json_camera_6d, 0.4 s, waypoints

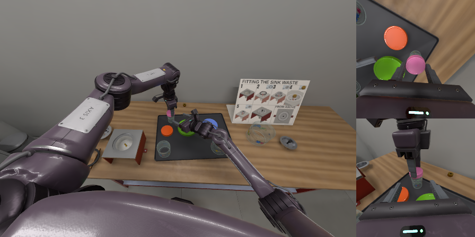R 9 0 731, -61 -28 74, 75 -51 42, 76. L -49 -47 785, 1 63 78, -41 -71 58, 52. Base. Camera 680, 0 -63 -77
{"right": {"position": [0.009, 0.000, 0.731], "rotation": [-0.256, -0.814, -0.522, 0.749, -0.509, 0.425], "gripper": 0.076}, "left": {"position": [-0.049, -0.047, 0.785], "rotation": [-0.912, 0.322, -0.255, -0.411, -0.705, 0.578], "gripper": 0.052}, "base": [0.000, 0.000, 0.000]}

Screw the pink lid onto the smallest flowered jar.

{"right": {"position": [-0.026, 0.013, 0.804], "rotation": [-0.250, -0.828, -0.502, 0.791, -0.474, 0.388], "gripper": 0.076}, "left": {"position": [-0.050, -0.047, 0.785], "rotation": [-0.912, 0.322, -0.256, -0.411, -0.705, 0.578], "gripper": 0.042}, "base": [0.000, 0.000, 0.000]}
